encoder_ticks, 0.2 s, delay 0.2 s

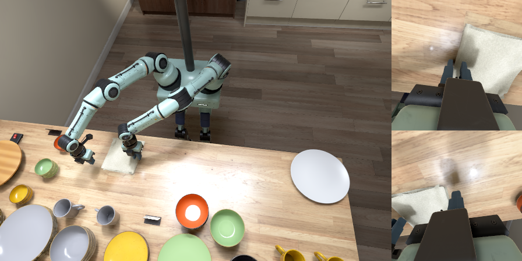R joints 21 57 -7 40 -11 71 -20, 513 -446 61, 0 0 -100, -5 -100 0, 0. L joints -29 79 28 51 -58 67 64, 445 -215 40, 14 0 -99, 0 -100 0, 20. Torso joints 329. Camera 842 243 1143, -47 -13 -87, -16 99 -6
2289,2691,1969,2504,1925,2852,1820,0,1720,2943,2367,2631,1391,2813,2778,20,329

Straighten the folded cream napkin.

2289,2691,1969,2505,1925,2851,1820,0,1756,2932,2369,2700,1383,2731,2791,24,329
